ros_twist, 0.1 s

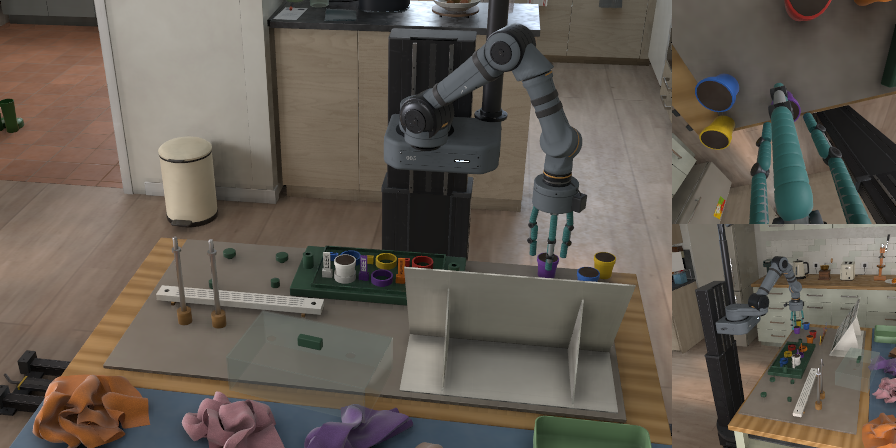R 366 330 65, 0 0 -100, 50 -87 -1, 67. Base. Camera 2207 186 1141, -86 -17 -48, -19 98 -2

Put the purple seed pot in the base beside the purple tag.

twist: {linear: {x: 0.000, y: 0.001, z: -0.035}, angular: {x: 0.00, y: 0.00, z: 0.00}}
gripper: {position: 0.067}
cmd_vel: {linear: {x: 0.000, y: 0.000}, angular: {z: 0.00}}
